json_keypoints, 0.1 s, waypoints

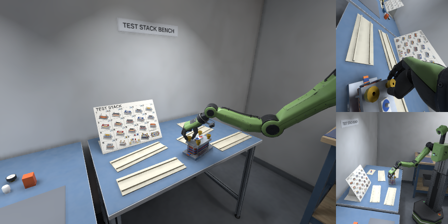R 691 -213 109, 7 -26 -96, 97 24 0, 17, tips 12 30 124, 25 61 125, 5 63 125, -10 40 62. Base. Camera 539 613 559, 32 -89 -32, -94 -34 1
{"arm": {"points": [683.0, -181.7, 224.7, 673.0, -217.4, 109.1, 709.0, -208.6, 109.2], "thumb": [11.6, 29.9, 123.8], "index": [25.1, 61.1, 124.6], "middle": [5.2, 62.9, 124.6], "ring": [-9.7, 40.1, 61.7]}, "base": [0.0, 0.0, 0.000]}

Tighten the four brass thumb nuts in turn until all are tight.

{"arm": {"points": [691.7, -197.1, 229.3, 681.0, -215.8, 110.6, 704.1, -214.3, 110.6], "thumb": [19.8, 67.7, 105.8], "index": [20.4, 43.1, 117.9], "middle": [4.9, 42.5, 115.2], "ring": [-9.7, 40.1, 58.7]}, "base": [0.0, 0.0, -0.001]}
